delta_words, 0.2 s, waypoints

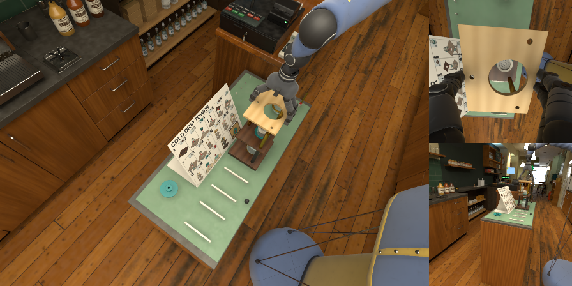R 279 699 541, 0 100 2, 83 1 -56, 142, tips 0 -83 177, 15 82 179, -15 81 179. Base. Camera 1910, 7 88 47, 100 -8 0

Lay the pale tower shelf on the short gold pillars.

R down 6 away 1 tipaway 0 close 15t500521504i500483504m500481504 B500500500
